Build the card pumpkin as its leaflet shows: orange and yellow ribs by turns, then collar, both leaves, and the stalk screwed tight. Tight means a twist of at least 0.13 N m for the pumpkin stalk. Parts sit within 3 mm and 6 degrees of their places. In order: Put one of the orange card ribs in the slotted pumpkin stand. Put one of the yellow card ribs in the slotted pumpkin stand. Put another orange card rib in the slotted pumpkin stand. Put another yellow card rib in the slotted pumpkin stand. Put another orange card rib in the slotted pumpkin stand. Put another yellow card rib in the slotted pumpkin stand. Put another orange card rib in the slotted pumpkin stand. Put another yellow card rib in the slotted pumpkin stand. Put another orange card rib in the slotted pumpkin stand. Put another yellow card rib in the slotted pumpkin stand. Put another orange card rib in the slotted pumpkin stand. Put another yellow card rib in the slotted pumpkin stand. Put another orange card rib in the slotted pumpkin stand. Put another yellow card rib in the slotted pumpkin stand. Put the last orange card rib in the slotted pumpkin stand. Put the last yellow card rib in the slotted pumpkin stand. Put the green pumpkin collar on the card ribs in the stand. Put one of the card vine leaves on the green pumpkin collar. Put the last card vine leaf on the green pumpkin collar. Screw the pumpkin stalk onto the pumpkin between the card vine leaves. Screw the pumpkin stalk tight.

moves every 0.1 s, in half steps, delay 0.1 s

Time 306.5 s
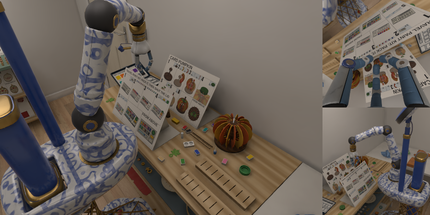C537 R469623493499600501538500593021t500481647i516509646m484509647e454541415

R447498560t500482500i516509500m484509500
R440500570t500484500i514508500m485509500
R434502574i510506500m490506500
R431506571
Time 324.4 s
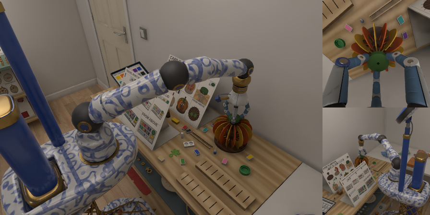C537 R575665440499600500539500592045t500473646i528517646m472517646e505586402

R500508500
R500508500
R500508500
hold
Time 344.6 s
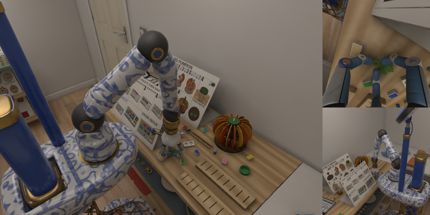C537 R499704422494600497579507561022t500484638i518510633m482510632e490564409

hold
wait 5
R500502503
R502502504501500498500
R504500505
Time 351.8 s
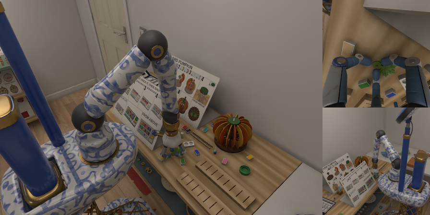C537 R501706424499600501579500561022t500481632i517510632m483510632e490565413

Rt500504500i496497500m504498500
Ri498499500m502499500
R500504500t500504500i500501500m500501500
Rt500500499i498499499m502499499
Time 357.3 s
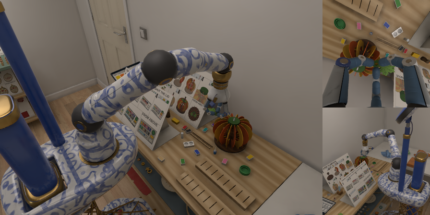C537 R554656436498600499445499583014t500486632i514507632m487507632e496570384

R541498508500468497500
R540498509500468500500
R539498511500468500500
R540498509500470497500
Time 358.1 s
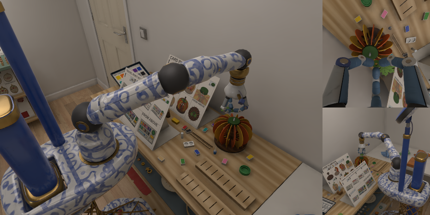C537 R572655440499600499412499547014t500486632i513508632m487507633e505585394

R516534505498486499500
R507536500500494500500
R503528500e506516492
R500516500e504510491
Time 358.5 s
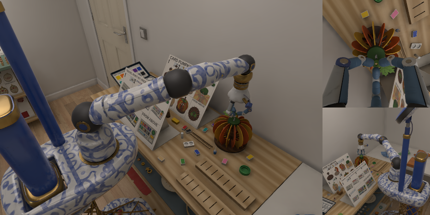C537 R576662441499600499407499536014t500486632i513508632m487507633e508592397

R500508500e501502496
Re498500499
Ri496497497m505497496
hold
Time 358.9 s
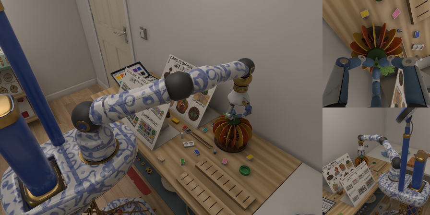C537 R576665441499600499407500536014t500486632i513508632m487507633e509593396

hold
hold
hold
R499502502500502500500
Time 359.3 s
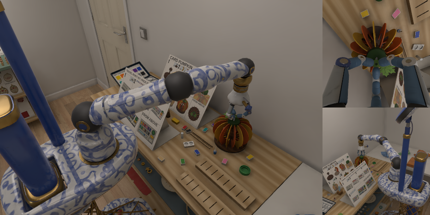C537 R576665441499600499407500536014t500485632i513507632m487507632e509593396

R498504503500504500500
R499504504
R500506503
R500506500
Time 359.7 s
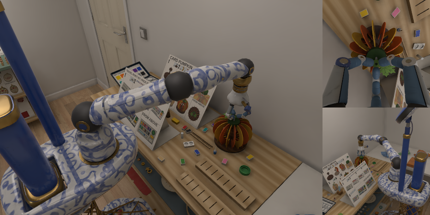C537 R576665441499600499407500538014t500485633i513507632m487507632e509593397

R498504499m504498498
hold
R500500500
hold
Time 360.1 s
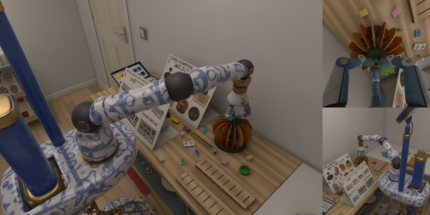C537 R576666441499600499407500538014t500485632i513507632m487507632e509593397

hold
R500500500
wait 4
R500502500
hold
R498504499
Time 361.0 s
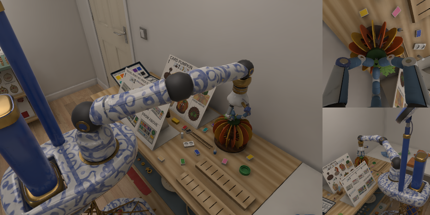C537 R576667441499600499407500538014t500485632i513507632m487507632e509594397

R498504499
R500506500
hold
R499502502
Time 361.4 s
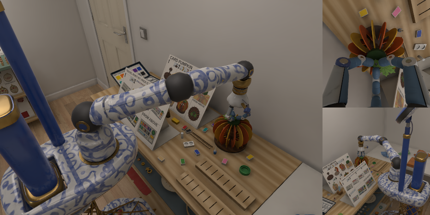C537 R576668441499600499407500538014t500485633i513507632m487507632e509594396

R499504502
hold
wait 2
Rm503497498
hold
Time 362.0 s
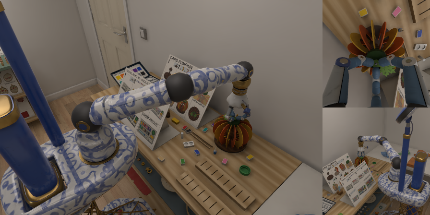C537 R576668441499600499407500538014t500485633i514507632m487507632e509594396

hold
R500502500500504500500
R500504500500506500500
R500504500
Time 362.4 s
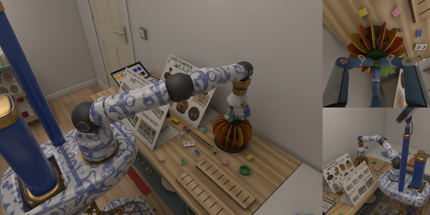C537 R576668441499600499408500539014t500485633i513507632m487507632e509594396

R500504500
R502506501
R502508501
R502506501
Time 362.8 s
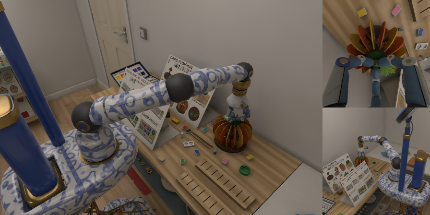C537 R576669441499600499408500540014t500485633i513507632m487507632e509595397

R500504500
R499504502
hold
hold
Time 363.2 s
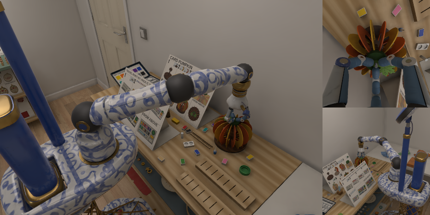C537 R576671441499600499408500540014t500485633i513507632m487507632e509595396

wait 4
Rt500502499i498499499m501499499
Rt500500499i499500500m501500500
Rt500499500i501501500m499501500
Rt500498500i502501500m498501500
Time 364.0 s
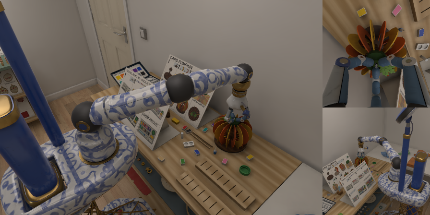C537 R576671441499600499408500540014t500485633i514507632m487507632e509595396

Rt500497500i502501500m497502500
Rt500496500i503502500m496502500
Rt500495500i504503500m495503500
hold
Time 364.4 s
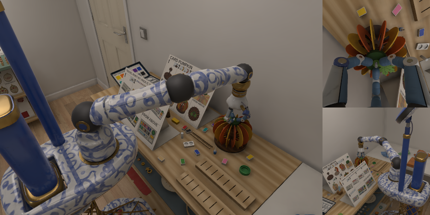C537 R576671442499600499408500540019t500482632i516508632m485508632e509595397

hold
hold
Ri501501500
hold
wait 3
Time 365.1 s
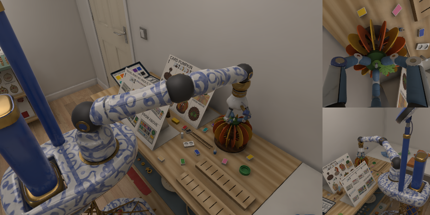C537 R576671441499600499408500540028t500478633i519510632m481510632e509595397

Ri500501501
Rm500501501
hold
Ri500502501
R500498500
R500494500
R498484499i500501500
R498470499m500501500
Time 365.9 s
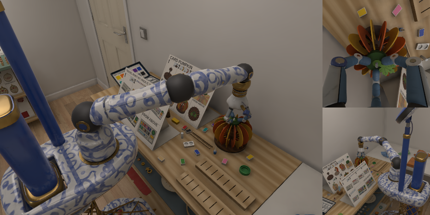C537 R576670441499600499408500540028t500478633i519511633m481511633e509595397

R493454503500504500500
R484440508500510500500
R468436514500518500500i500499500
R449438523500528500500
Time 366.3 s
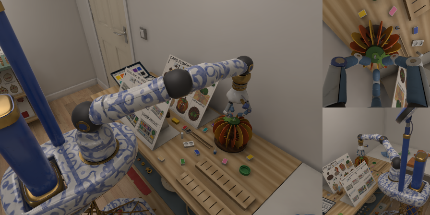C537 R574661442499600499410500544028t500478633i519512633m481511633e507589396

R442442529500534500500e473446490
R442444532499536502500
R439448533500536503500
R432450540500534503500
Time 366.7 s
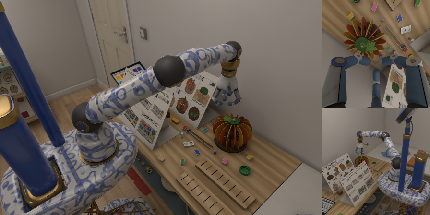C537 R563648448500600499423501564028t500478633i519511633m481511633e501577395

R426454541500534503500
R422462543502534501500
R418470545502530501500
R418476549500526503500e467464515
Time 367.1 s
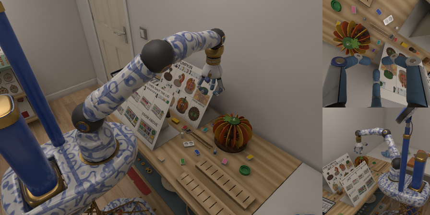C537 R547638456500600499442500582028t500478633i519511633m481511633e492565396

R417480553500526503500e470470521
R416484555499524502500e468472524
R415486557499522502500e470474528
R417486556500524503500e469476529
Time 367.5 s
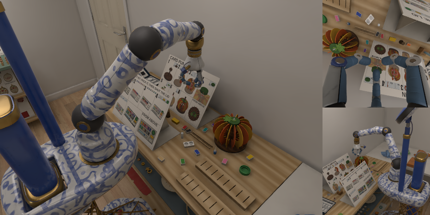C537 R528634468499600499459500591028t500478633i519511633m481511633e485557400

R420486556502524501500e471480531
R417488556502524501500
R416490555502524501500
R416490551499522502500
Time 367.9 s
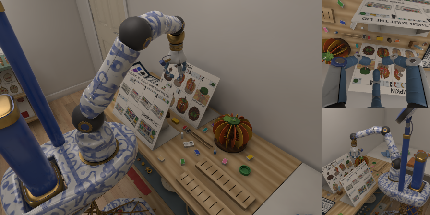C537 R509631480499600500477500597028t500478633i519511633m481511633e477552407

R418490549499522502500
R416494551502522501500
R415496552502522501500
R415496552502522501500e483502537
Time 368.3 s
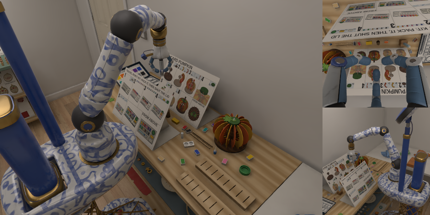C537 R491629491499600500495500600028t500478633i519511633m481511633e471549415

R416498555502522501500
R417500556502522501500
R416500555500522500500
R415498552500522500500
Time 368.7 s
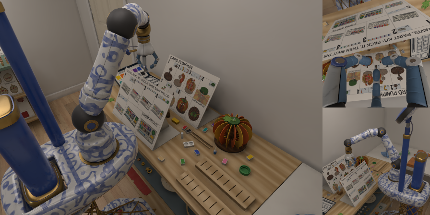C537 R472629503499600500512500599028t500478633i519511633m481511633e466550424

R416496548502522501500
R418500542502522501500
R419504540502524501500
R420506546502524501500
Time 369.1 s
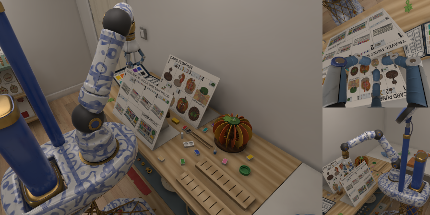C537 R453629514499600500529500596028t500478633i519511633m481511633e460552435

R418510549502526501500e474524553
R416516548502528501500e471526553
R416520545502528501500e463528552
R416524545501528498500e457532553
